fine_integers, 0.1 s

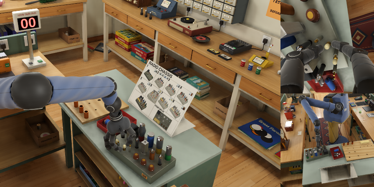R 157 -875 80, 12 -20 -97, -32 92 -23, 46, tips 0 -22 176, 15 21 178, -15 72 178. Base. Camera -1025 -982 1127, 85 3 -53, 8 -99 6
15677,-87463,8028,-5225,29965,-3375,4559,0,-2165,17638,1517,2060,17791,-1517,7228,17816,0,0,0

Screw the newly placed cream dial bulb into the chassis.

15419,-87234,8126,-10479,28186,-3070,4542,0,-2160,17643,1517,2009,17713,-1517,7231,17810,-3,4,3
